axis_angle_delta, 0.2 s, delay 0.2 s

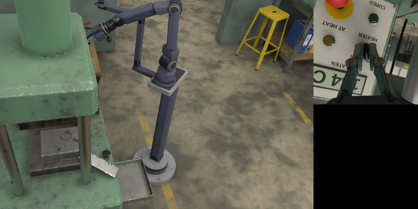R 353 -403 1207, 57 -59 -57, 51 80 -31, 11. Camera 1484 528 2154, -68 -27 -68, -48 87 13

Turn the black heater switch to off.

position: 0.3 0.2 0.0; rotation: -0.55 0.59 0.59 27.3; gripper: 3.6
